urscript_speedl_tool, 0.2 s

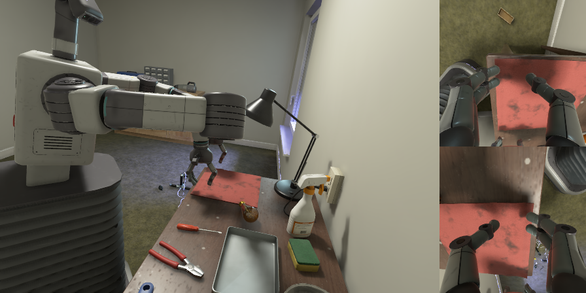R -29 478 855, 9 100 -3, -97 10 20, 44, tips 0 -31 145, 12 30 146, -12 30 146. L 17 478 1085, 9 100 -2, 97 -10 -21, 43, tips 0 31 145, 12 -30 146, -12 -30 146. Camera 1297, 3 35 94, 100 -9 0

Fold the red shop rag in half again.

speedl(in_tool([0.004, 0.027, 0.031, -0.14, -0.01, 0.04]), a=5) # right
rq_move(182) # right
set_thumb([0.000, 0.006, 0.000]) # right
set_index([0.000, -0.008, 0.000]) # right
set_middle([0.000, -0.007, 0.000]) # right
speedl(in_tool([0.001, -0.015, 0.027, 0.11, -0.01, 0.04]), a=5) # left
rq_move(186) # left
set_thumb([0.000, -0.012, 0.000]) # left
set_index([0.000, 0.010, 0.000]) # left
set_middle([0.000, 0.007, 0.000]) # left
